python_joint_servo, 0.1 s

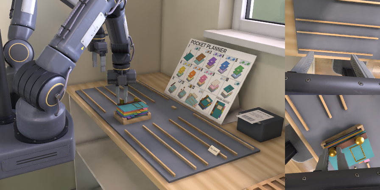R joints -29 49 6 99 -29 48 -12, 412 29 85, 0 -1 -100, 93 -37 0, 17. L joints -1 18 -8 109 -22 53 7, 414 280 160, -1 0 -100, 1 -100 0, 85. Torso joints 480. Base. Camera -88 -1059 552, 45 82 -35, 88 -48 1
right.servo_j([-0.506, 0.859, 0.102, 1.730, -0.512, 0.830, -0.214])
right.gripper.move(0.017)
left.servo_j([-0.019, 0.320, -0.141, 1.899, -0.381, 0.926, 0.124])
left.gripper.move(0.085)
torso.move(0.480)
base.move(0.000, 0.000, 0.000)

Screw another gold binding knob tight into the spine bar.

right.servo_j([-0.592, 0.858, -0.017, 1.730, -0.392, 0.798, 0.190])
right.gripper.move(0.000)
